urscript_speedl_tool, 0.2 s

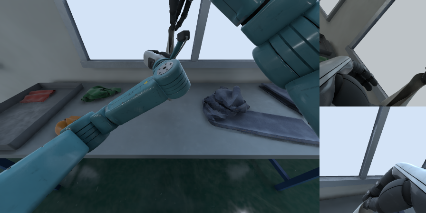R 52 23 482, -16 87 46, 68 -24 69, 0, tips 15 43 125, 22 49 125, 5 48 124. L 12 113 450, 40 9 91, 92 0 -40, 42, tips 15 -18 125, 21 -75 126, 4 -75 125. Base. Head 0 40. Camera 466, 0 64 77, 100 0 0

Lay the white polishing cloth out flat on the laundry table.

speedl(in_tool([0.000, 0.000, 0.000, 0.00, 0.00, 0.00]), a=5) # right
rq_move(255) # right
set_thumb([0.000, 0.000, 0.000]) # right
set_index([0.000, 0.000, 0.000]) # right
set_middle([0.000, 0.000, 0.000]) # right
speedl(in_tool([0.007, -0.001, 0.045, 0.00, 0.00, 0.00]), a=5) # left
rq_move(143) # left
set_thumb([0.000, 0.000, 0.000]) # left
set_index([0.000, 0.000, 0.000]) # left
set_middle([0.000, 0.000, 0.000]) # left
set_base([0.000, 0.000, 0.00])
set_head([0.00, 0.00])
